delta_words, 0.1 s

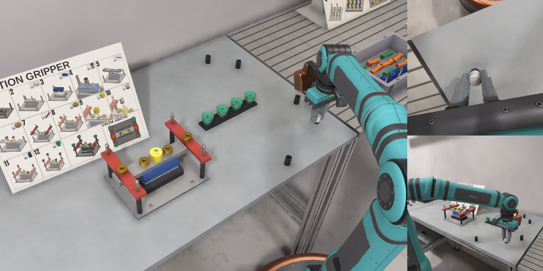R 402 978 1053, 1 100 0, -85 1 -52, 21. Base. Camera 1031, 3 72 70, 100 -4 0

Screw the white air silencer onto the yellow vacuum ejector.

R left 51 up 16 near 23 ccw 11 close 8 B500500500
